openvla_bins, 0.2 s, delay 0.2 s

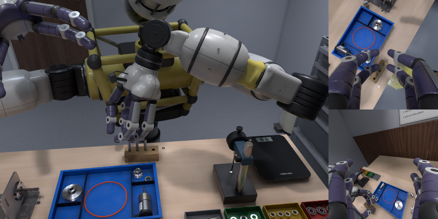R -279 -121 619, 65 62 -44, -76 54 -37, 202, tips 29 -117 235, 29 116 235, -29 116 235, -29 -116 235. L -138 76 902, -36 89 28, -58 -45 68, 26, tips 29 26 234, 29 -25 234, -29 -25 234, -29 25 234. Camera 686, 0 -84 -55

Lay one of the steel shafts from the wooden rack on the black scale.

128 128 128 128 128 128 255 128 128 128 128 128 128 128 128 128 128 128 128 128 135 132 128 128 128 23 128 127 128 128 129 128 128 129 128 128 127 128
